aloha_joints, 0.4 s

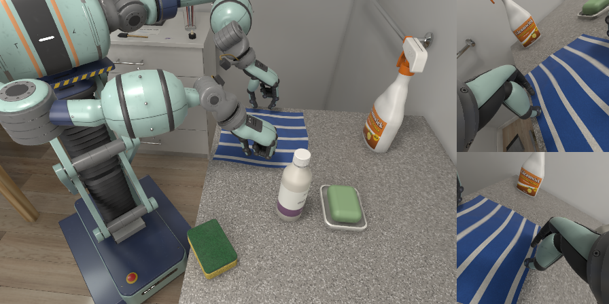R joints 86 -17 -89 53 -107 52 -147, 563 288 33, -10 12 -99, 73 68 1, 17, tips 15 24 125, 15 69 126, 6 43 74, -10 40 66. L joints -23 89 17 133 48 -85 89, 422 441 32, 1 1 -100, -74 -68 -1, 17, tips 15 -25 124, 15 -69 125, 6 -43 74, -10 -40 66. Torso joints 379. Camera 915 -92 531, -56 45 -70, 63 78 0
[-0.395, 1.553, 0.305, 2.330, 0.831, -1.477, 1.551, 0.17, 0.015, -0.025, 0.124, 0.015, -0.069, 0.125, 0.006, -0.043, 0.074, -0.010, -0.040, 0.066, 1.497, -0.289, -1.548, 0.919, -1.864, 0.916, -2.562, 0.18, 0.015, 0.024, 0.125, 0.015, 0.069, 0.126, 0.006, 0.043, 0.074, -0.010, 0.040, 0.066, 0.379]

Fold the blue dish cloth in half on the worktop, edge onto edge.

[-0.417, 1.577, 0.276, 2.325, 0.807, -1.438, 1.591, 0.18, 0.015, -0.024, 0.124, 0.015, -0.069, 0.125, 0.006, -0.043, 0.074, -0.010, -0.040, 0.066, 1.479, -0.289, -1.560, 0.915, -1.874, 0.899, -2.562, 0.18, 0.015, 0.025, 0.125, 0.015, 0.070, 0.126, 0.006, 0.044, 0.074, -0.010, 0.040, 0.066, 0.379]
